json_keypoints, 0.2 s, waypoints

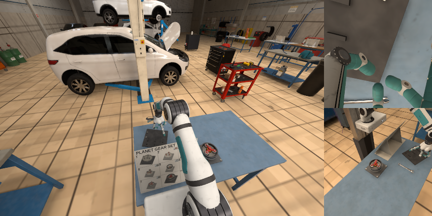R 712 37 85, -1 -1 -100, 51 -86 0, 24, tips 0 -20 132, 113 -36 129, 12 16 133, -12 17 133, -112 -36 129. Base. Camera 28 167 883, 76 -18 -63, -23 -97 0
{"arm": {"points": [713.2, 37.8, 205.5, 701.1, 56.2, 85.4, 723.6, 18.1, 85.5], "thumb": [0.0, -20.1, 132.4], "index": [112.9, -36.4, 128.9], "middle": [11.6, 15.9, 132.9], "ring": [-12.1, 16.8, 132.7], "little": [-112.3, -36.4, 129.1]}, "base": [0.0, 0.0, 0.000]}

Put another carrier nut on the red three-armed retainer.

{"arm": {"points": [724.1, 90.4, 187.2, 712.5, 109.4, 67.2, 735.0, 71.3, 67.2], "thumb": [0.0, -19.9, 133.2], "index": [112.2, -36.2, 129.4], "middle": [11.5, 15.3, 132.8], "ring": [-12.3, 16.8, 132.6], "little": [-112.1, -36.7, 129.8]}, "base": [-0.1, 0.0, 0.000]}
